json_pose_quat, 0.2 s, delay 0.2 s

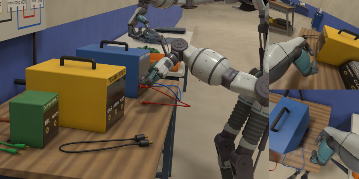R 569 -261 1086, -38 48 -79, 77 -32 -56, 14, tips 24 34 133, 26 82 135, 9 54 93. L 638 277 952, 75 -8 -66, -5 -100 6, 13, tips 24 -34 133, 26 -82 135, 9 -54 93. Base. Camera 868 1915 1382, -12 -96 -27, -99 11 5
{"right": {"position": [0.569, -0.261, 1.086], "rotation": [0.319, -0.811, -0.489, 0.039], "gripper": 0.014, "thumb": [0.024, 0.034, 0.133], "index": [0.026, 0.082, 0.135], "middle": [0.009, 0.054, 0.093]}, "left": {"position": [0.638, 0.277, 0.952], "rotation": [0.039, 0.911, -0.012, 0.410], "gripper": 0.013, "thumb": [0.024, -0.034, 0.133], "index": [0.026, -0.082, 0.135], "middle": [0.009, -0.054, 0.093]}, "base": [0.000, 0.000, 0.000]}

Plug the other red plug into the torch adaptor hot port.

{"right": {"position": [0.569, -0.260, 1.086]}, "left": {"position": [0.638, 0.278, 0.952]}, "base": [0.007, -0.023, 0.023]}
